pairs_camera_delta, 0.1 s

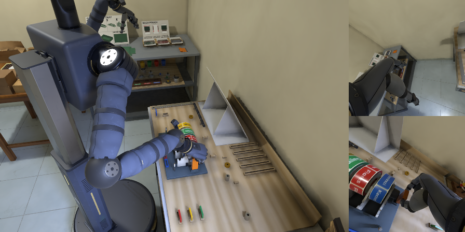R 96 194 1004, -3 68 73, 98 -12 15, 13, tips 15 27 124, 15 64 125, 6 45 63, -10 42 56, -22 42 51. L -265 -517 1319, 1 79 62, -67 46 -58, 96, tips 15 12 123, 21 -106 124, 4 -106 125, -13 -107 122, -28 -104 102. Base. Camera 891, -1 -79 -62

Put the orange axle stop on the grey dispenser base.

R: position x=+0 y=-1 z=+2 grip=-13 thumb thumb_x=+2 thumb_y=+22 thumb_z=-7 index index_x=+3 index_y=-22 index_z=-8 middle middle_x=+0 middle_y=+0 middle_z=+0 ring ring_x=+0 ring_y=-1 ring_z=+1 little little_x=+0 little_y=+0 little_z=+0 | L: position x=+0 y=+0 z=+0 | base forward=+0 left=+0 turn_left=+0.0
